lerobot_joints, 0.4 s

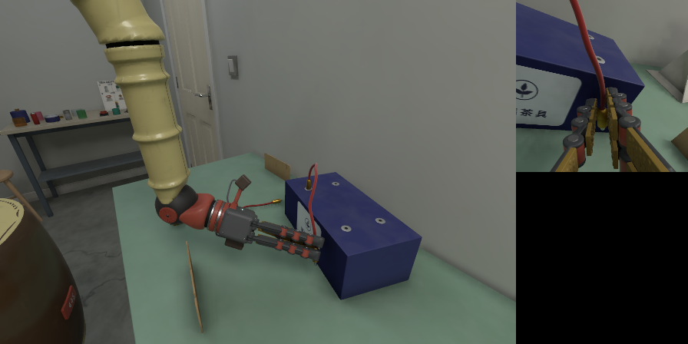R joints 0 30 48 99 -150 70 -30, 666 -127 90, 83 -47 -30, -30 -84 46, 11. Torso joints 255. Base. Camera 446 -439 433, 31 85 -43, 93 -36 -4
{"j1.pos": -0.3, "j2.pos": 29.8, "j3.pos": 47.8, "j4.pos": 99.3, "j5.pos": -149.8, "j6.pos": 70.0, "j7.pos": -30.0, "grip.pos": 9, "t1.pos": 255.0, "forward.pos": 0.0, "left.pos": 0.0, "turn_left.pos": 0.0}

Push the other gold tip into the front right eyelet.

{"j1.pos": 0.2, "j2.pos": 25.6, "j3.pos": 47.6, "j4.pos": 101.9, "j5.pos": -151.0, "j6.pos": 68.6, "j7.pos": -24.7, "grip.pos": 5, "t1.pos": 255.0, "forward.pos": 0.0, "left.pos": 0.0, "turn_left.pos": 0.0}
